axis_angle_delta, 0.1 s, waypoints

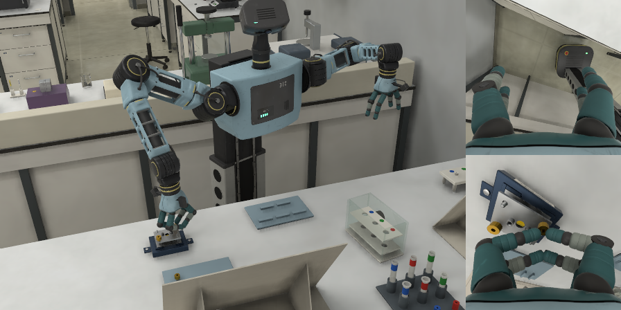R 239 -481 53, 13 3 -99, -24 97 0, 5, tips 19 -10 109, 19 11 109, -19 6 108, -19 -6 108. L 279 403 211, 0 0 -100, 0 -100 0, 112, tips 19 66 131, 19 -66 131, -19 -66 131, -19 66 131. Base. Camera 1361 -1053 988, -72 50 -48, 59 81 -4

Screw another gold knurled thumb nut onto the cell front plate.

right position: -0.2 -1.4 0.0; rotation: 0.00 0.00 -1.00 39.5; gripper: 0.0; thumb: 0.0 0.5 -0.3; index: 0.0 -0.8 -0.5; middle: 0.0 -0.6 -0.4; ring: 0.0 0.6 -0.4
left position: 0.0 0.0 0.0
base: 0.0 0.0 0.0
